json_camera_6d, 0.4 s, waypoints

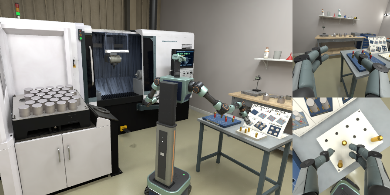R 1117 275 2175, 42 88 23, 0 25 -97, 38, tips 0 -28 146, 12 27 147, -12 27 147. L 479 -61 2661, 97 -5 25, 25 26 -93, 66, tips 0 42 145, 12 -41 147, -12 -41 147. Base. Camera 926, 2 -97 -25
{"right": {"position": [1.117, 0.275, 2.175], "rotation": [0.909, -0.402, -0.109, -0.005, 0.251, -0.968], "gripper": 0.038, "thumb": [0.000, -0.028, 0.146], "index": [0.012, 0.027, 0.147], "middle": [-0.012, 0.027, 0.147]}, "left": {"position": [0.479, -0.061, 2.661], "rotation": [0.017, -0.965, -0.263, 0.254, 0.259, -0.932], "gripper": 0.066, "thumb": [0.000, 0.042, 0.145], "index": [0.012, -0.041, 0.147], "middle": [-0.012, -0.041, 0.147]}, "base": [0.000, 0.000, 0.000]}

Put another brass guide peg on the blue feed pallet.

{"right": {"position": [1.143, 0.328, 2.178], "rotation": [0.906, -0.404, -0.125, -0.024, 0.246, -0.969], "gripper": 0.038, "thumb": [0.000, -0.028, 0.146], "index": [0.012, 0.027, 0.147], "middle": [-0.012, 0.028, 0.147]}, "left": {"position": [0.479, -0.061, 2.662], "rotation": [0.015, -0.965, -0.263, 0.254, 0.258, -0.932], "gripper": 0.067, "thumb": [0.000, 0.043, 0.145], "index": [0.012, -0.041, 0.146], "middle": [-0.012, -0.041, 0.146]}, "base": [0.000, 0.000, 0.000]}
